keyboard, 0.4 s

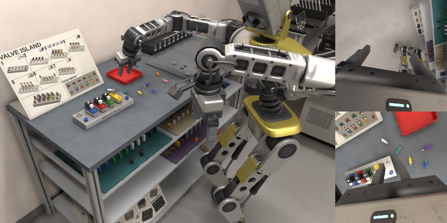R -196 662 1227, -28 93 25, 77 6 64, 35. L 94 489 601, 0 100 0, -20 0 98, 110. Base. Camera 805, 0 59 81, 100 -1 0

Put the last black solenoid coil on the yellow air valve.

R> d58 f5 w80 k4 e6 l1
